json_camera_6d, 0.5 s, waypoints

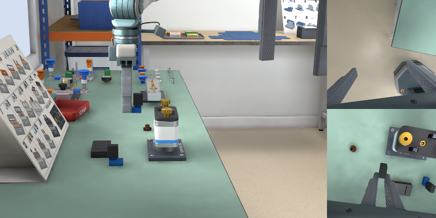R -95 -5 1360, -1 97 25, 5 25 -97, 16. L 199 -76 812, -1 97 26, -40 -24 89, 128. Base. Camera 439, 1 -97 -26
{"right": {"position": [-0.095, -0.005, 1.360], "rotation": [0.999, 0.001, 0.053, 0.051, 0.252, -0.966], "gripper": 0.016}, "left": {"position": [0.199, -0.076, 0.812], "rotation": [-0.918, 0.096, -0.385, -0.397, -0.240, 0.886], "gripper": 0.128}, "base": [0.000, 0.000, 0.000]}

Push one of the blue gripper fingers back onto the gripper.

{"right": {"position": [-0.026, -0.041, 1.298], "rotation": [1.000, 0.001, 0.031, 0.030, 0.253, -0.967], "gripper": 0.010}, "left": {"position": [0.199, -0.076, 0.812], "rotation": [-0.918, 0.095, -0.386, -0.397, -0.239, 0.886], "gripper": 0.128}, "base": [0.000, 0.000, 0.000]}
